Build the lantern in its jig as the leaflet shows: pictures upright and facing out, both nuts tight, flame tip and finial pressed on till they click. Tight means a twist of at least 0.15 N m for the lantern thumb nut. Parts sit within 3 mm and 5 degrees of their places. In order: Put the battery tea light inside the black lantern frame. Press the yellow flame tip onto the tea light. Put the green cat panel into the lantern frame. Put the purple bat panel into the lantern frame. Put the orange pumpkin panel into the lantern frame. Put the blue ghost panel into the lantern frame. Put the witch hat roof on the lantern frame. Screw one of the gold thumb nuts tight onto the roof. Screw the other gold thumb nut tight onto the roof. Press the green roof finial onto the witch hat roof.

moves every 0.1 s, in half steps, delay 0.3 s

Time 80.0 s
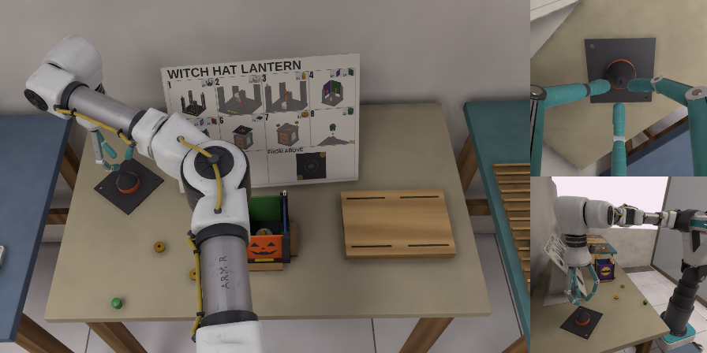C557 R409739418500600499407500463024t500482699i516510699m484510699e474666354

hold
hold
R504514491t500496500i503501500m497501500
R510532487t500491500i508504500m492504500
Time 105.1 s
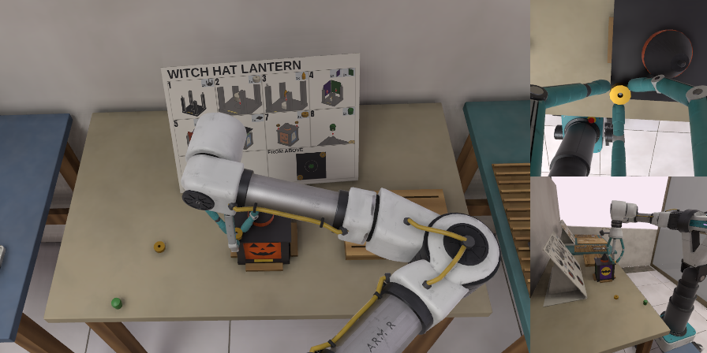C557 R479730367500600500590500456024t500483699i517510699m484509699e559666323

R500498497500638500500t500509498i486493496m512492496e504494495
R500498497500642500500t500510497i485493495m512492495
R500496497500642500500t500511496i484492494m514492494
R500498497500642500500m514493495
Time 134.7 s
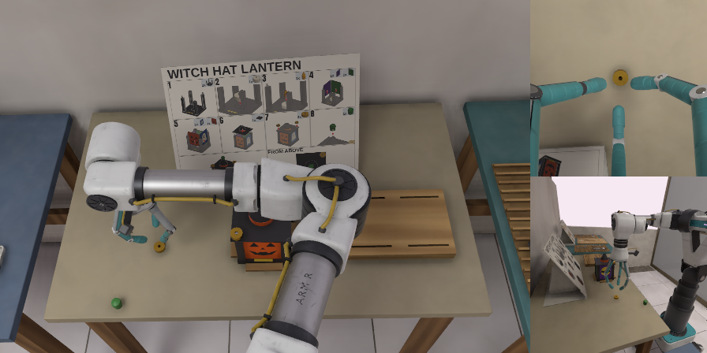C557 R434746374500600500413501548033t500477699i520511699m480511699e521673348

hold
hold
hold
R500512497t500496500i503502500m497502500
R502526497
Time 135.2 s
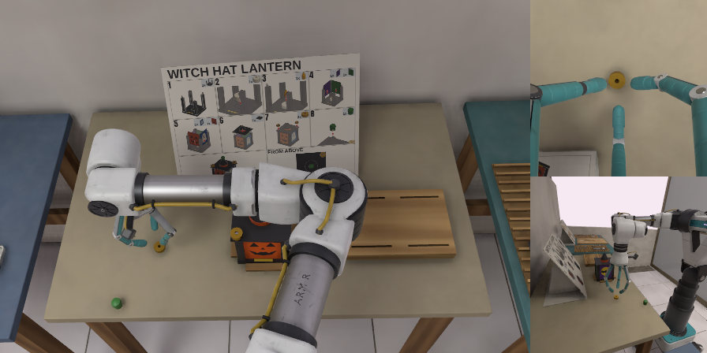C557 R433749375500600500411500546033t500477699i520511699m480511699e521675348

R502540497
R501544498
R500540500
R498532499
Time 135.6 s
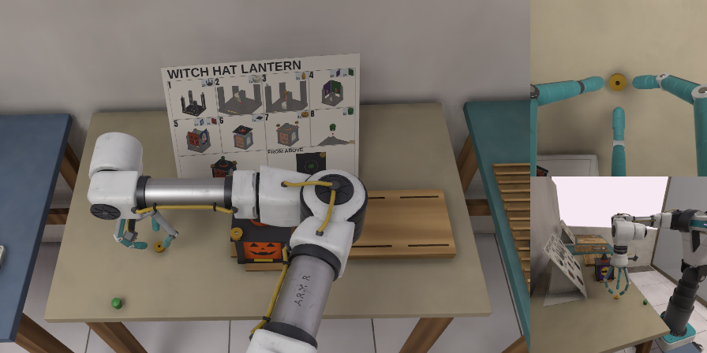C557 R434753374500600500411500546040t500473699i523513699m478513700e521677347

R498518499500498500500
hold
hold
hold
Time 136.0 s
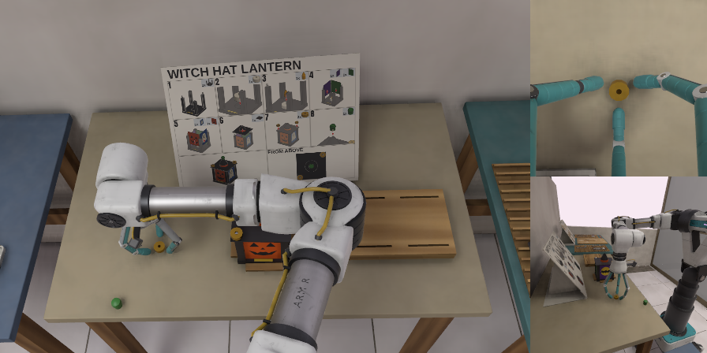C557 R434759375500600500411500546040t500473699i523513699m477513700e521680347

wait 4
Rt500505500i495498500m505497500
Rt500510500i490495500m510494500
Rt500511500i490494500m510494500
Rt500502500i496498499m504498499
Rt500506498i491495497m509495497
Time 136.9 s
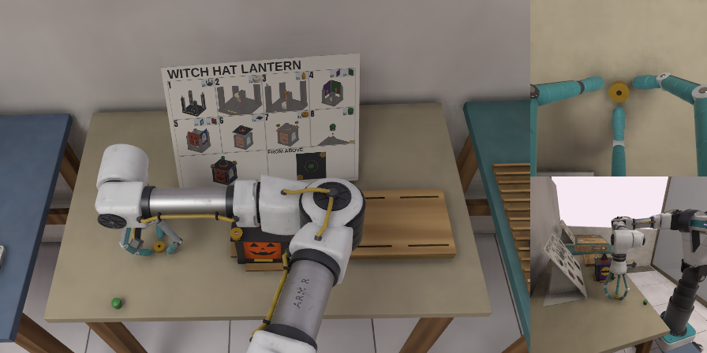C557 R434759375500600500411500545030t500478699i519511700m482511700e521681347

R500498497t500512496i485491494m515491494
R498488499t500514495i483490493m517490493
R497472500t500513496i484491494m515491494
R505446504500490500500t500512496
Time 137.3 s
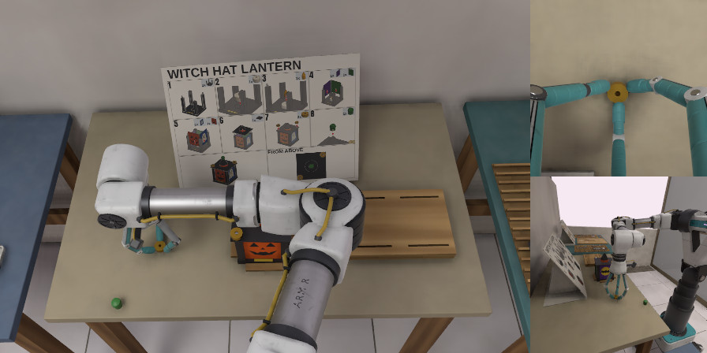C557 R434759375500600500411500545019t500483699i514508699m487508699e521681347

R521422506500474500500m515490494
R544410511500450500500e540442490
R570410517500426500500t500509497i488492495m512491495
R586418519500408500500t500507498i490493496m509493496
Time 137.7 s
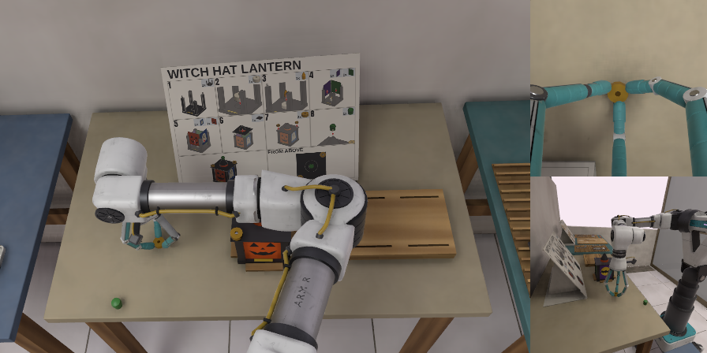C557 R435751375500600500408500540018t500484698i513508699m488508699e523677347

R592424516498400499500t500509497i488492495m511492495
R592426516500396497500t500511497i487492495m513491495
R587424520501396498500t500512496i485491494m515490494
R586428522500396500500
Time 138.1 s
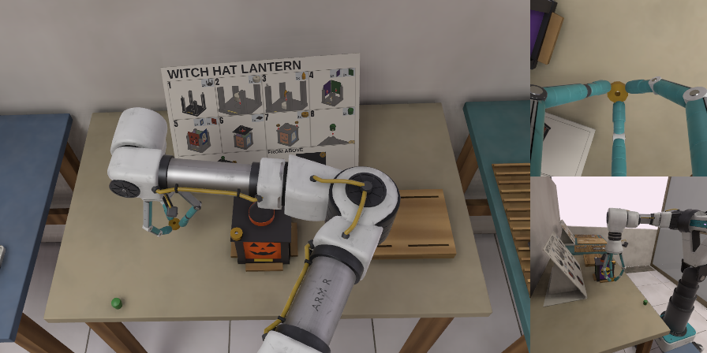C557 R448738378499600500400499497019t500483699i513508699m487508699e531669344

R588432523498396499500m514490494e552470464
R590434522500396497500
R592432524501396498500
R590432520501396498500
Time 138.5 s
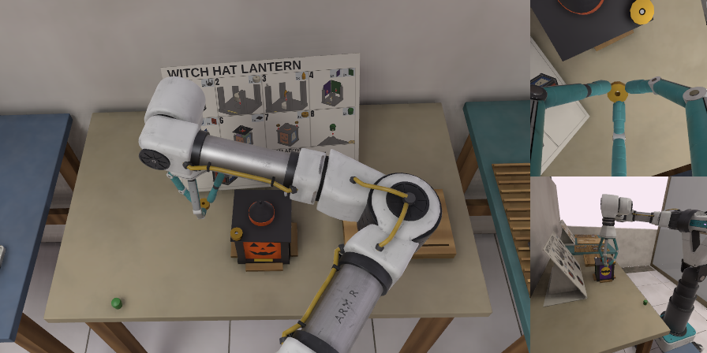C557 R466724383499600500428499430018t500483698i513508699m488508699e544662336

R590432520500396500500
R590440517498394499500e535486466
R591450518500394497500e531486468
R585480516501404498500
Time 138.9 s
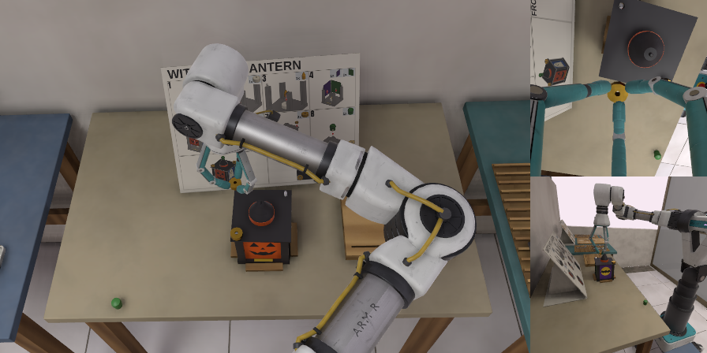C557 R484712387499600500485500401018t500483698i513508699m488508699e552658329

R574522515501418498500
R553554509500442500500
R528560506
R507544500t500510497i488492495m511490495
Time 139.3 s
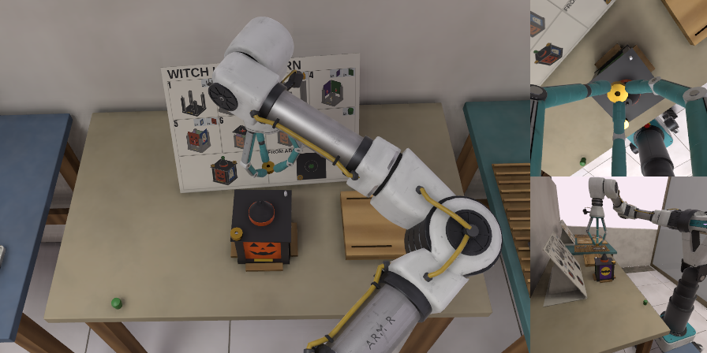C557 R500708390500600500544500410018t500483698i513508699m488508699e558658323

R498522499501498498500t500507498i490493496m509492496
hold
Rt500508498
Ri491494497
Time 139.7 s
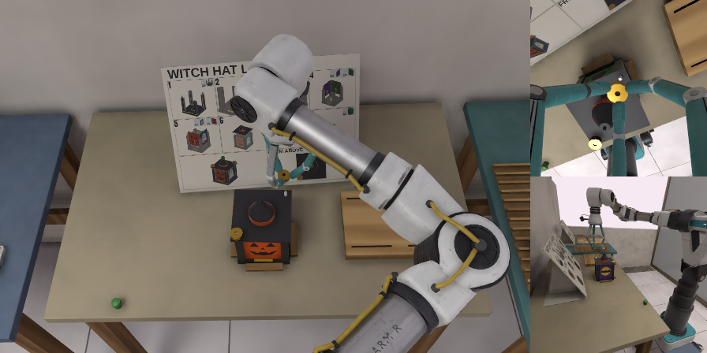C557 R503717391500600499556500417018t500483698i513508699m487507699e560662321

hold
R499508494
R502526491
R503542490
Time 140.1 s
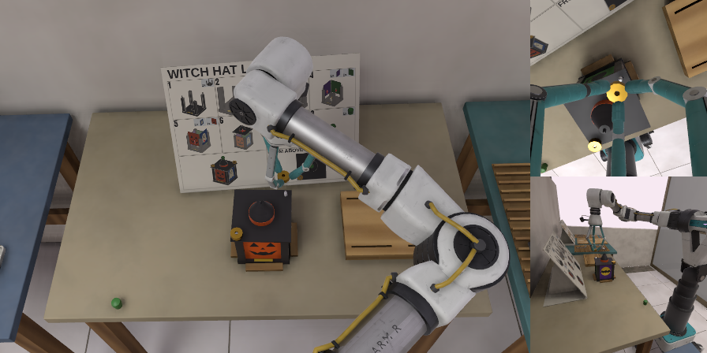C557 R503717391500600500556500417019t500482699i513507699m487507699e560663321

R500544493
R498532496
R497516498
R497504498
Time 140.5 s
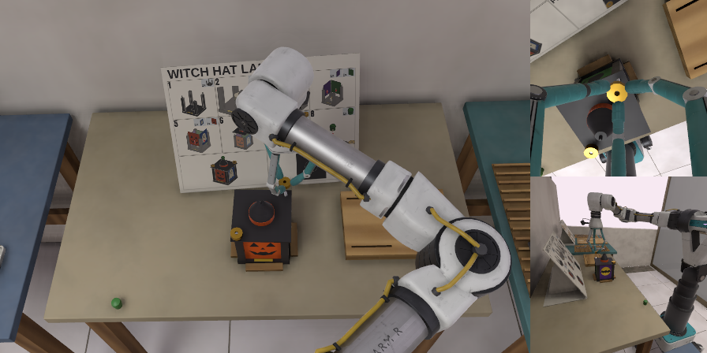C557 R504723390500600500556500417019t500482699i513507699m487507699e561665320

hold
hold
hold
hold
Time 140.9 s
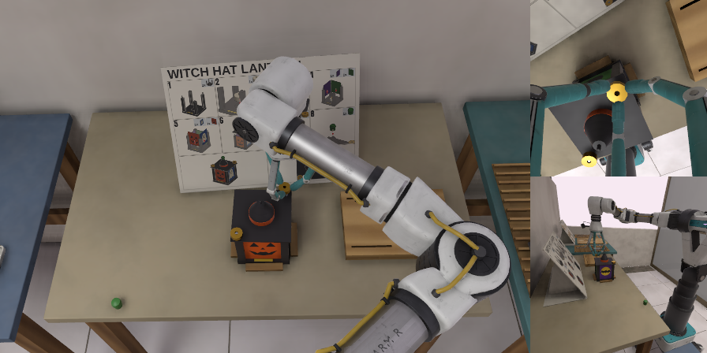C557 R504726390500600500556500417019t500482699i513507699m487507699e561667320

R498498499
R500500497
R500502497
R500504497
R498504499
R497504500
R496504499
R497506498
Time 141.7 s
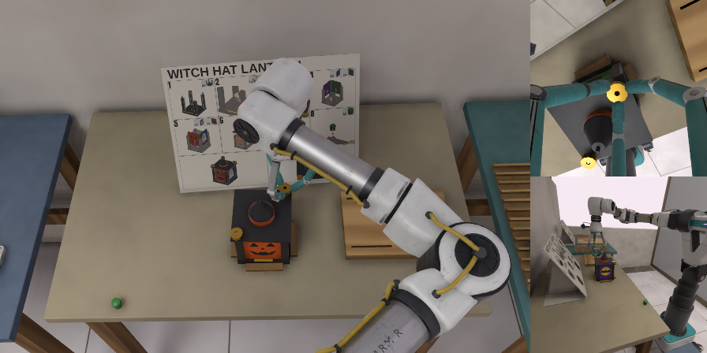C557 R504727390500600500556500417019t500482699i513507699m487507699e561667319

R497506498
R497506498
R497504498
R497504498i491493496m508492496
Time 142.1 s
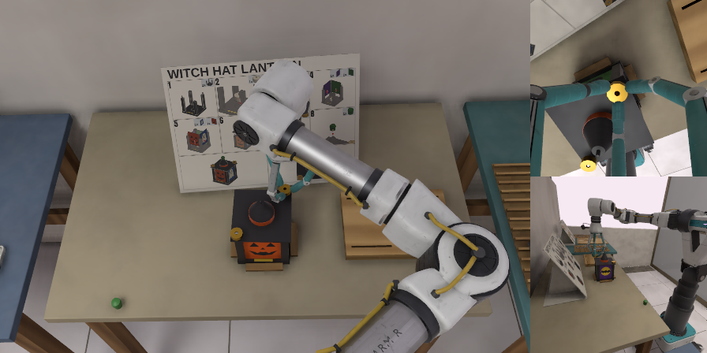C557 R504728390500600500556500417019t500482699i513508699m487507699e561668320

Rt500509498i490492496m509491496
Rt500511497i488491495m510491496
R497498498t500513496i485490494m513489494
hold
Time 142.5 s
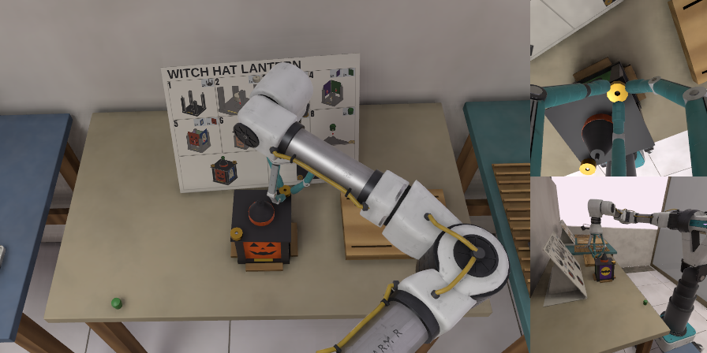C557 R504729390500600500556500417019t500482699i514508699m488507698e561668320

hold
R497498498
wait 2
R497498498500548500500
R497498498500596500500
R497498498500630500500
R497498498500636500500e500500500
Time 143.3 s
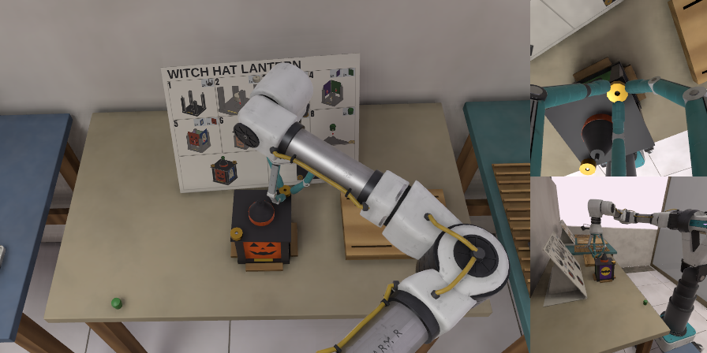C557 R504729390500600500555500416018t500483699i513507699m488507698e561668320

R496498499500638500500
R496498499500638500500
R496498499500640500500e499500502
R497498500500640500500
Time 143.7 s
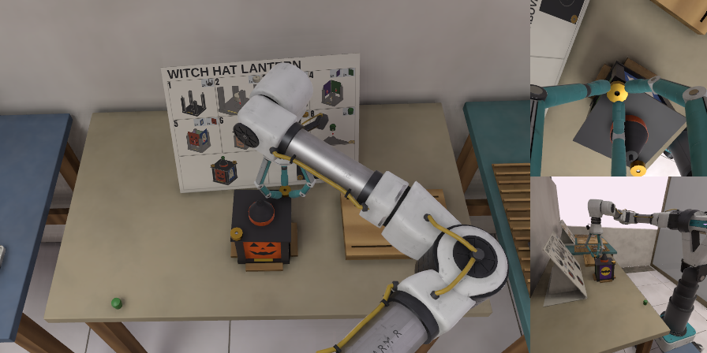C557 R504729390500600500480500402018t500483699i513507699m488507698e561668320

R497498500500640500500
R497498500500638500500
R497498500500638500500m512488495e500498500
R498498499500638500500
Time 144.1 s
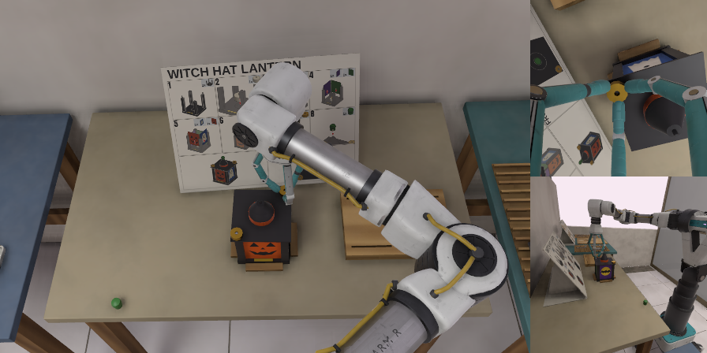C557 R503729390500600500418500443018t500483699i513507699m488507698e561668320

R498498499500640500500
R501498498500640500500
R501498498500638500500e501500498
R501498498500638500500
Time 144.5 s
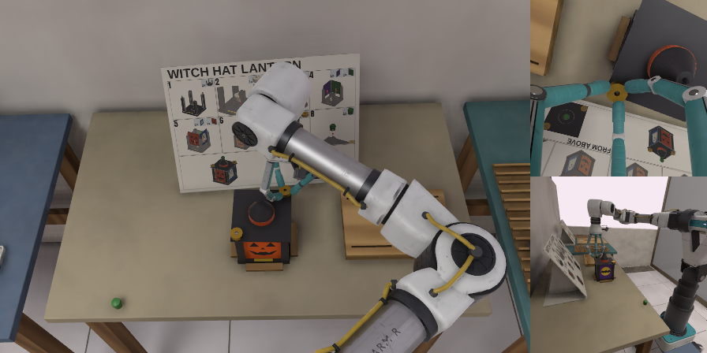C557 R503729391500600500407500537018t500483699i513507699m487507699e561668320

R501498498500638500500
R501498498500640500500
R500498497500640500500e501498498
R500498497501638498500
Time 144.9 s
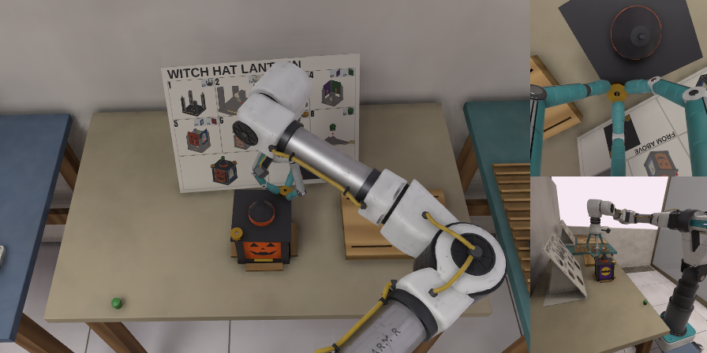C557 R503729391500600500468500595018t500483699i513507699m487507699e561668320

R500500497501638498500
R498500496501638498500
R498500496502640501500e502500497
R498500496502640501500
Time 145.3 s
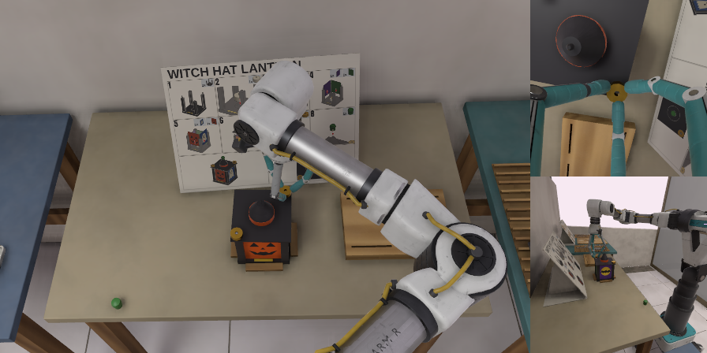C557 R504729391501600500552500585018t500483699i513507699m487507699e561668320

R499500494500638500500
R498500496500630500500
R498500496500590500500
R498500496501546498500
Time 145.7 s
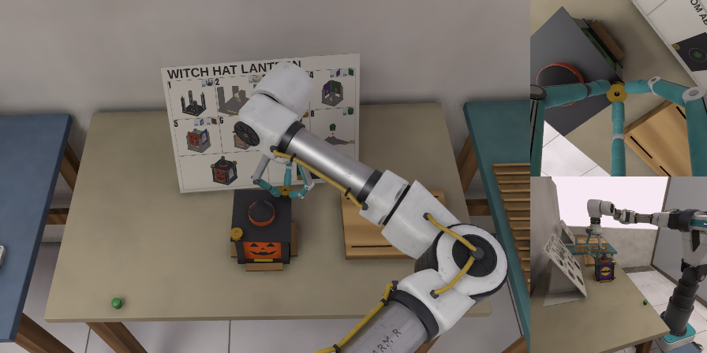C557 R504729391500600500597500525018t500483699i513507698m487507699e561668320

hold
hold
hold
R498500499500496500500t500509497i490493496m509491496
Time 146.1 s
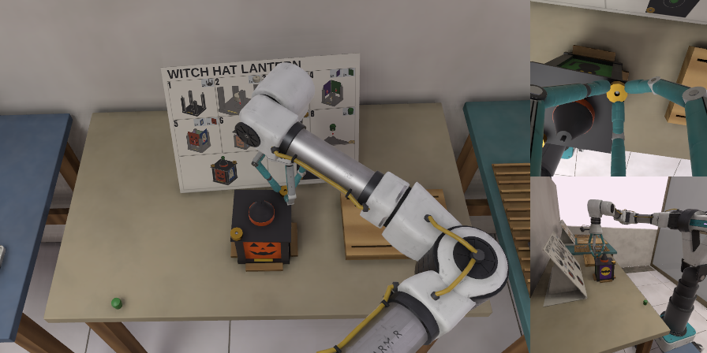C557 R504729390500600500594500465018t500483699i513507698m487507699e561669319

R497500498500486500500t500503499i496497499m503497499
R497500498500446500500t500499500i501500500m499500500e504496498
R496500499500400500500t500499500i501501500m499501500
R496500499500370500500t500498500i502500500m498501500
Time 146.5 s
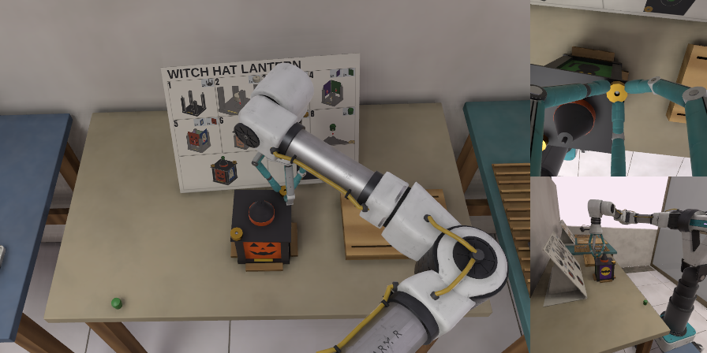C557 R504729390500600500594500466019t500482699i513507699m487507699e561669319

R496498499500360500500t500498500i501500500
R497496498500358500500m499501500e501498498
R497496498500358500500t500501500
R497496498498358499500i500499499
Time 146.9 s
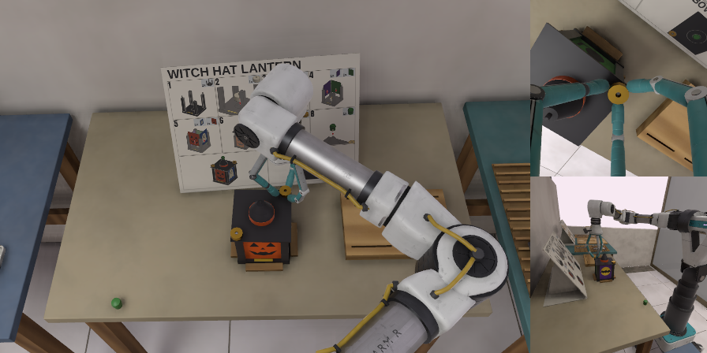C557 R504730391500600500597500524024t500480699i515509699m484508699e561669320

R497498498500358500500t500501500i501500500m499501500e501500498
R498498499500358500500
R498498499500358500500
R498496499500358500500t500499500i501501500m499501500
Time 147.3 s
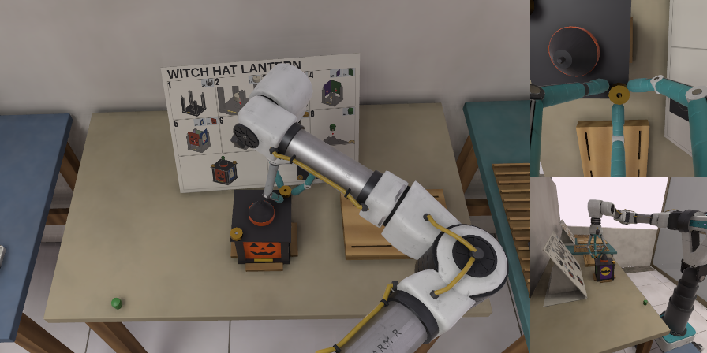C557 R503730390500600500542500591025t500481699i516509699m484509699e561669320

R498498499500358500500i502501500m498501500e501498498
R498496499500358500500t500498500
R498496499500358500500t500499500m499501500
R497496498500358500500t500499501
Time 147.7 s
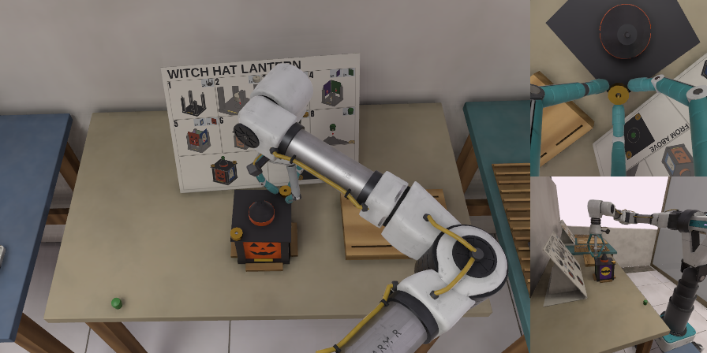C557 R504730390500600500455500589027t500480699i517510699m483510699e561669320

R497496498501358498500e500498500
R498496496501358498500i500501500
R498496496501358498500
R500498497498358499500
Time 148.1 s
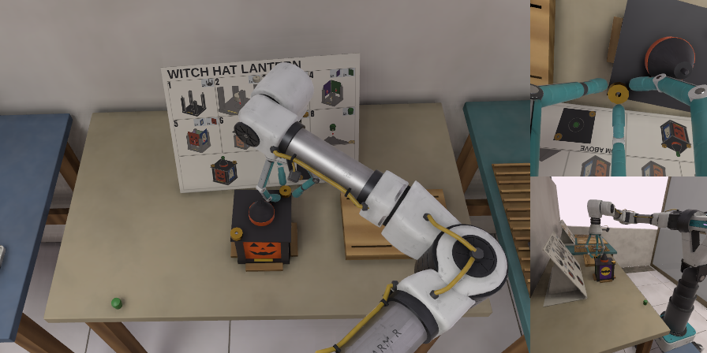C557 R504730390500600500401500510030t500478699i519510699m481511699e561669320

R498498499498358499500e500500500
R498498499500358500500
R497498498500358500500
R498498496500358500500e502500497
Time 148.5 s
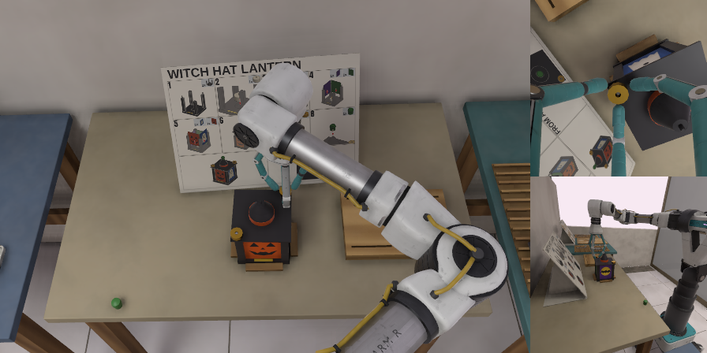C557 R504730390500600500430500429030t500478700i519511699m481511699e561669320

R497498498500358500500
R498496499500358500500
R498496499500366500500
R498498499500406500500
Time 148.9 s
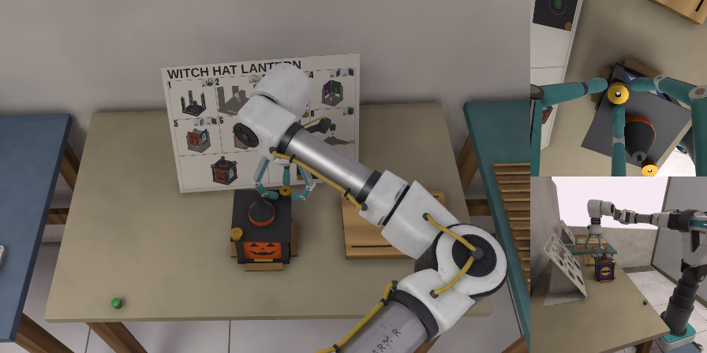C557 R504730390500600500511500401030t500478700i519511699m481511699e561668320

hold
hold
hold
hold
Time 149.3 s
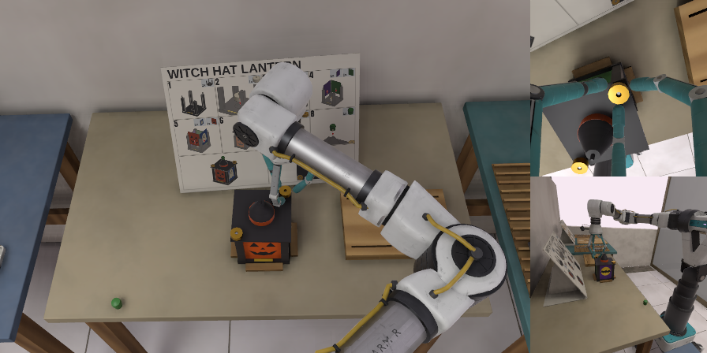C557 R504730391500600500568499426030t500478700i519511699m481511699e561669320

R500498497500502500500t500505500i497498500m504498500
R498498499500504500500
R498498499500506500500t500505500
R497498498500516500500t500501499i497498500m503498500e502494497
R498498496500556500500i497498500m504498500
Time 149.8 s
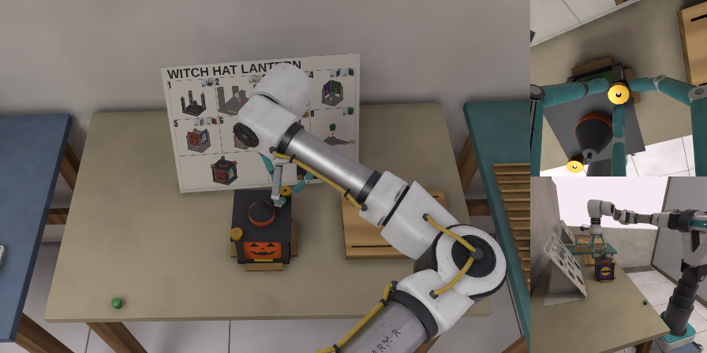C557 R504730391500600500567500426024t500482700i517510699m484509699e561669320

R498496496501600498500i496498500m499500500
R498498499501630498500t500506499i495498498m504497498
R497498500500638500500t500511497i489495496m510492496e500500500
R497498500500642500500t500515496i485492494m517488493
